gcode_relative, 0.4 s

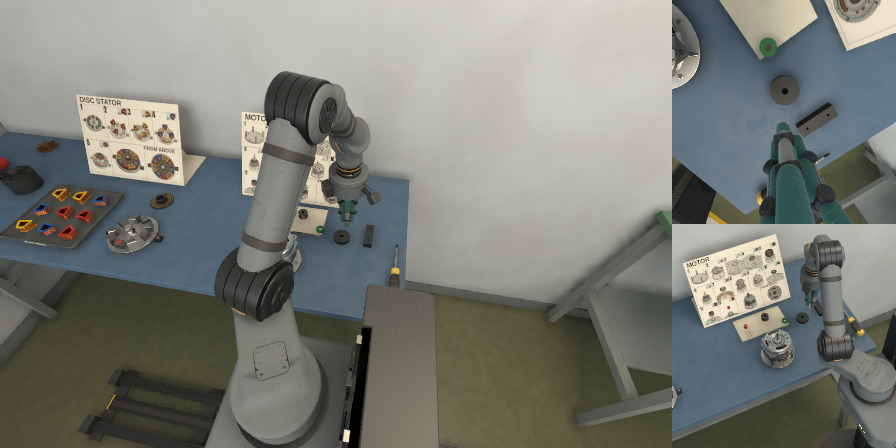R 30 -503 136, 0 -5 -100, 15 -99 5, 11. Base. Camera -45 93 815, 12 -64 -76, -98 -18 0

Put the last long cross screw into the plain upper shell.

G91 G1 X69.0 Y70.5 Z17.9 A-2.2 B-0.4 C19.2 S8.2
